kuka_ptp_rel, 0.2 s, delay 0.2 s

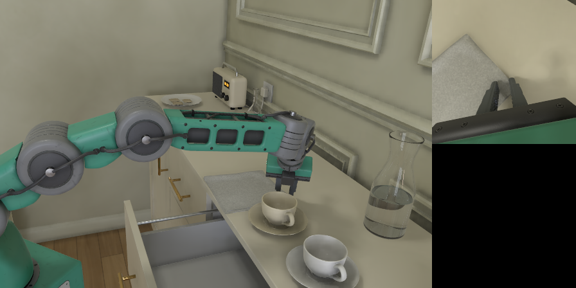R joints 48 60 2 43 -44 53 -22, 645 -409 885, 46 11 -88, 25 -97 0, 24. Torso joints 458. Camera -287 -602 1418, 84 37 -39, 42 -91 4

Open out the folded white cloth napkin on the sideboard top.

PTP_REL {A1 -0.04, A2 0.08, A3 0.45, A4 0.15, A5 0.62, A6 -0.50, A7 -0.74}
